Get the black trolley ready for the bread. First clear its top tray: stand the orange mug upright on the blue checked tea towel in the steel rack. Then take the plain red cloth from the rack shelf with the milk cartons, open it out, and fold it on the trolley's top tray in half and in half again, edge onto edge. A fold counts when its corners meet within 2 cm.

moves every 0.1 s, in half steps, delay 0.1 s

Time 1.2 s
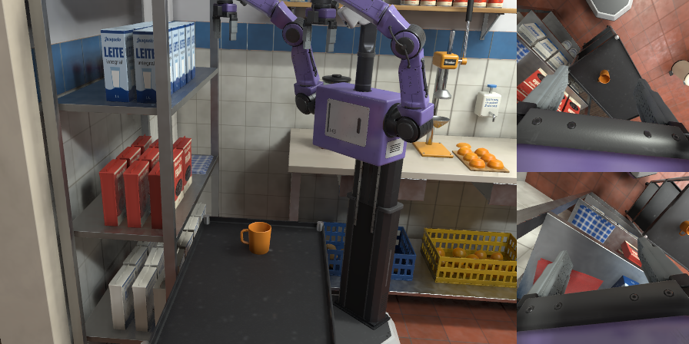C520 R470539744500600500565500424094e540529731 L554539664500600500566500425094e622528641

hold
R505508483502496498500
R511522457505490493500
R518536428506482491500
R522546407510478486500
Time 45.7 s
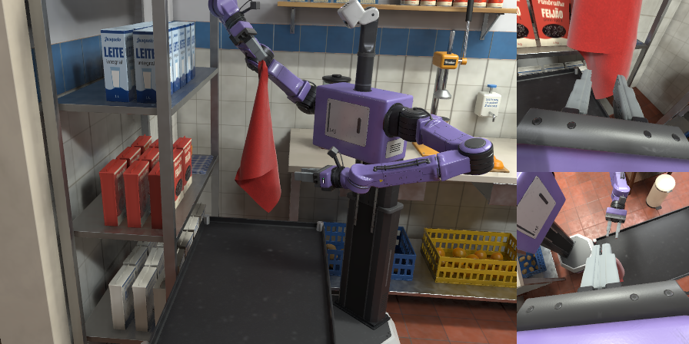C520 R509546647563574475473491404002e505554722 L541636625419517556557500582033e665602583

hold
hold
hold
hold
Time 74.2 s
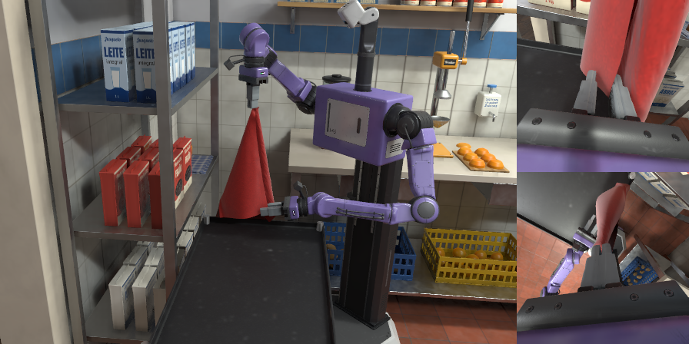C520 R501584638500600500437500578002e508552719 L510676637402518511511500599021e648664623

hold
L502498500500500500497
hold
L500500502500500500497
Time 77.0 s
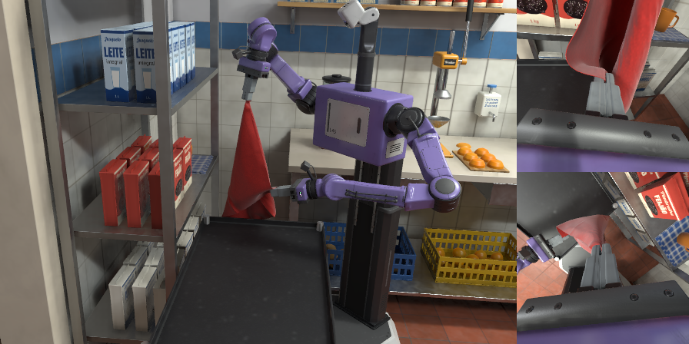C520 R495578645478597496417483552002e509548727 L520654631410525534536501593002e649636590

R480480524502466524500 L541410489496518489500
R480480524500466524500 L542406497496516489500
R480482524500464524500 L543404502494514489500
R478482524500464524500 L544400508494512487500
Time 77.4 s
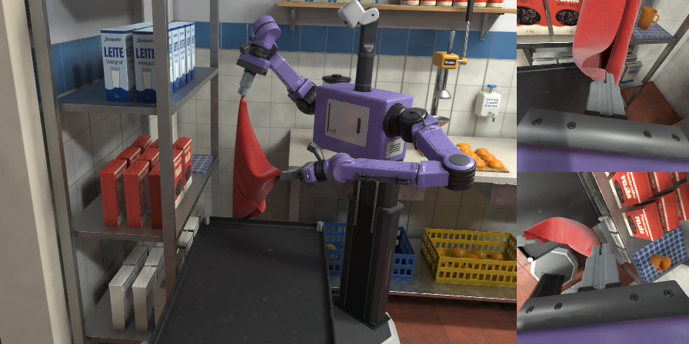C520 R491575649464593490411469532002e509546735 L527638629416533543545500589002e653614582

R478484524500464522500 L545398512493510485500
R478486524500466522500 L548396516493506485500
R478486524500464522500 L548394520491502485500
R478486524500464524500 L549392524491498485500
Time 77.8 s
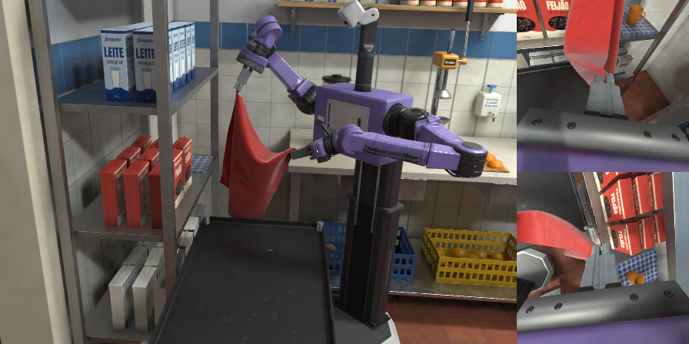C520 R487572654454587480411456511002e507547744 L536619631421542545550500587002e659605581

R480486524500464524500 L548394528491496483500
R480490524500466524500 L546398532493492483500
R478490524500466524500 L543402537493490485500
R478490524500466522500 L540406542493484485500
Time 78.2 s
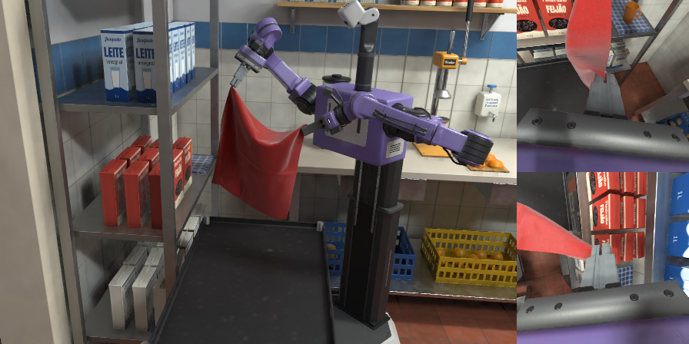C520 R483570658447579469419442492002e505550754 L545600636425553540546499589002e660596582

R478492524500466522500 L538410544493482485500
R480492524500466522500 L535416549496478487500e453438500
R478494524500466524500 L534422553496474487500e446430504
R478494522500464524500 L531428557496468489500e437418511
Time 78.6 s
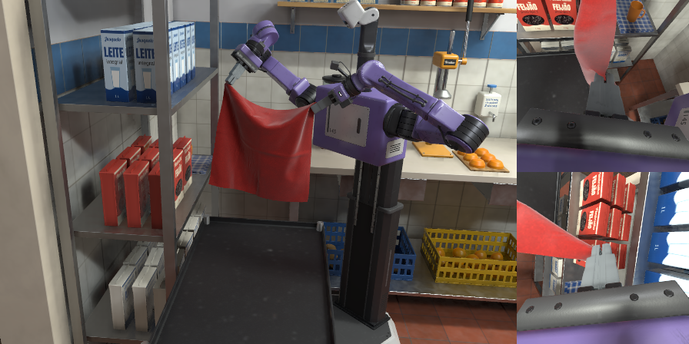C520 R479568662444571457432431475002e503556764 L552584644426561528535499594002e654585581

R478496524500464524500 L529430562496466489500
R480496524500466522500 L528434564498464488500
R480498524500466522500 L527436562498464488500
R483498521499470518500 L524446555498468488500
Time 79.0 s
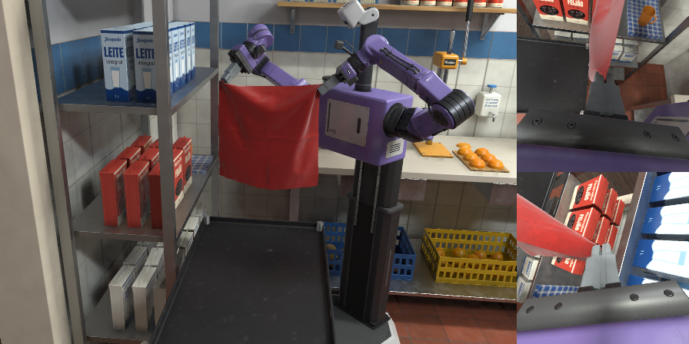C520 R475568667445562444451422461002e502564774 L558571656427567510513499599002e643568585

R487498517499476516500 L520458543499476492500
L512474524499486496500
L508488509500494498500
hold
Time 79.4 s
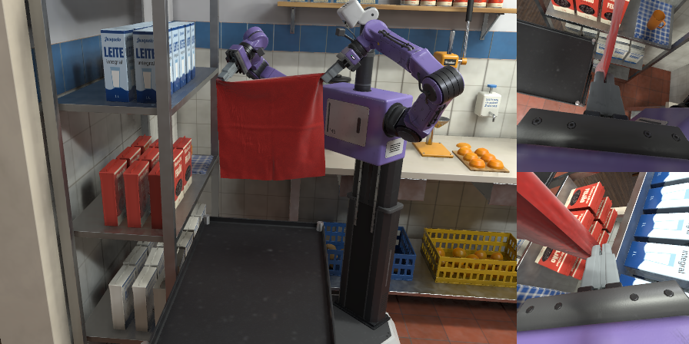C520 R473567670448557436464418456002e502571781 L561563663429571499499500600002e637554593

L503500495500500500500
hold
L500500500
hold
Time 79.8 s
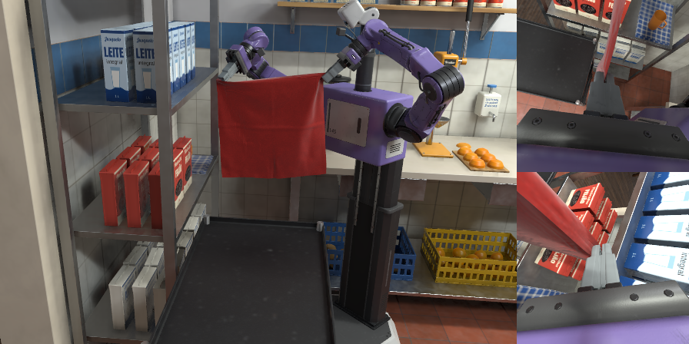C520 R473567669448557436464418456002e502571781 L561563663429571499498500600002e637553594

hold
hold
hold
hold
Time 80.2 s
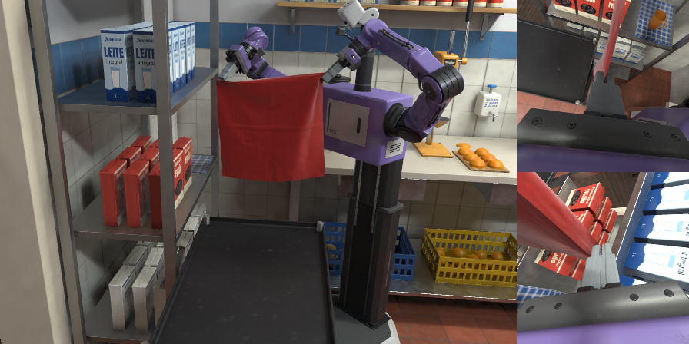C520 R473567669448557436464418456002e502571781 L561563663430571499498500600002e637553594

hold
hold
hold
hold
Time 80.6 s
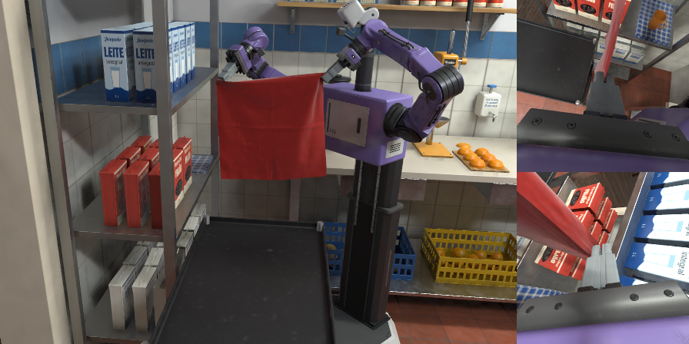C520 R473567669448557436464418456002e502571781 L561563663430571499498500600002e637553594

hold
hold
hold
hold
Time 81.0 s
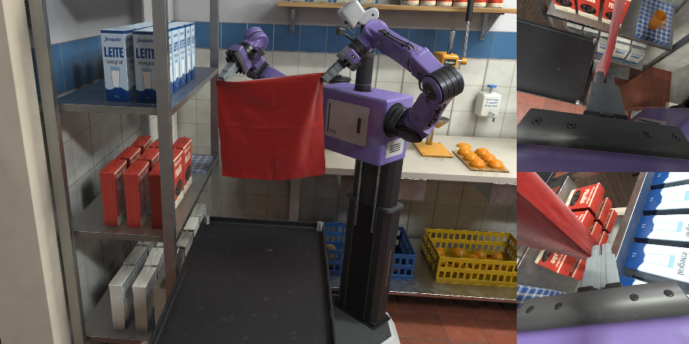C520 R473567669448557436464418456002e502571781 L561563663429571499498500600002e637553594

hold
hold
hold
hold
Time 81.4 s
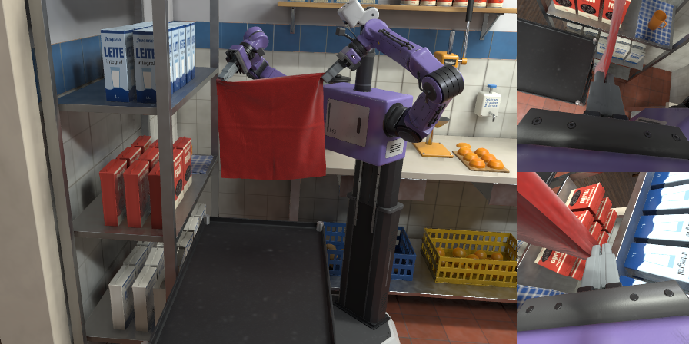C520 R473567669448557436464418456002e502571781 L561563663430571499498500600002e637553594

hold
hold
hold
hold
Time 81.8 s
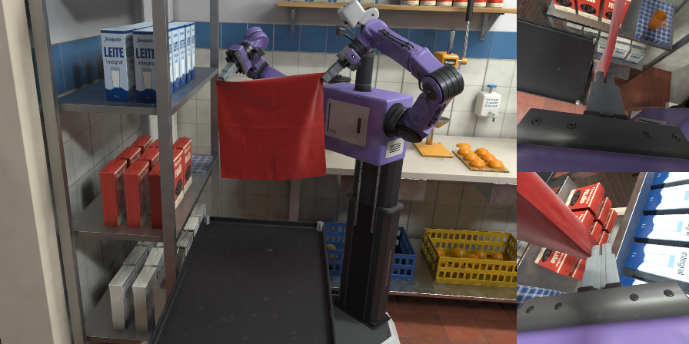C520 R473567669448557436464418456002e502571781 L561563663430571499498500600002e637553594

hold
hold
hold
hold
R498502500 L502502500
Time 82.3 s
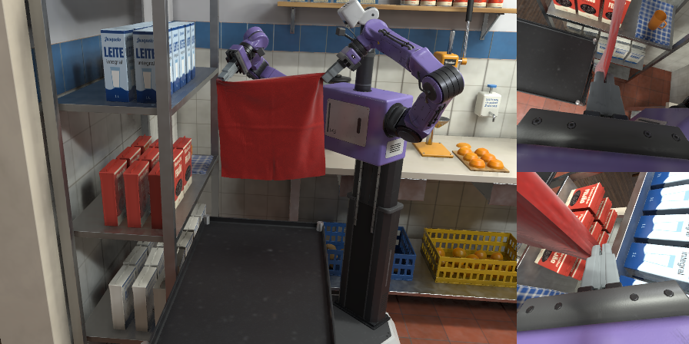C520 R473567669448557436464418456002e502571781 L561563663430571499498500600002e637553594

R498508500e498512498 L502508500e502512498
R498520500e497524496 L502520500e502524498
R498536498e497538496 L500536498e502538498
R496548499e500544500 L500548498e502548498
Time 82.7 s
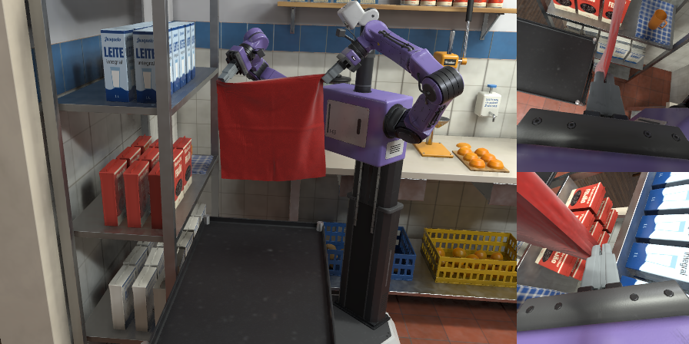C520 R473569669448557436464418456002e501573781 L561565663429571499498500600002e636555594

R496560499e500552502 L500560498e501554496
R498560500e500554502 L502560498e501556496
R498554500e500552500 L502554500e502554498
R500552500e500550500 L502550500e502554498
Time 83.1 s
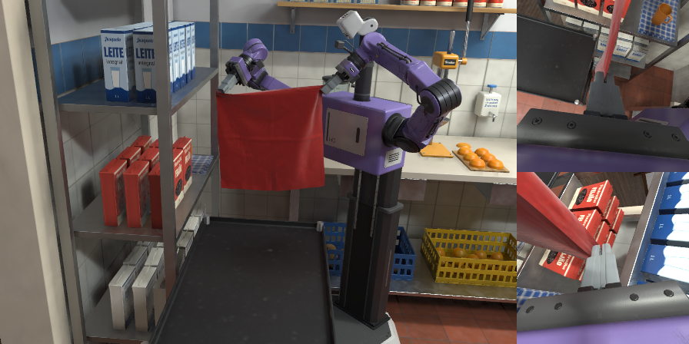C520 R473579669448557436464418456002e501582781 L561575663430571499498500600002e636564594

R500550500e500550498 L502550500e502552500
R498550500e500550498 L502550498e504552497
R498548500e500548498 L502548498e504550497
R498548500e500546498 L502546498e502550498
